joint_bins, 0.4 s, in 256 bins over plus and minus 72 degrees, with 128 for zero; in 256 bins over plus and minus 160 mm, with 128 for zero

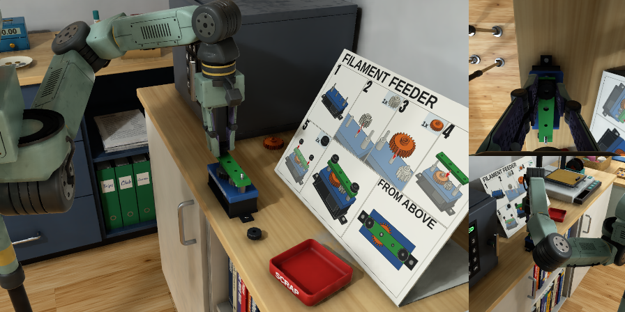R joints -77 108 62 120 60 102 34, 577 67 961, 2 -1 -100, 100 7 1, 24. Torso joints 562. Base. Camera 343 -724 1405, 27 82 -50, 95 -31 0

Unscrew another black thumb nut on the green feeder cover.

128 128 128 128 128 128 128 80 128 128 128 128
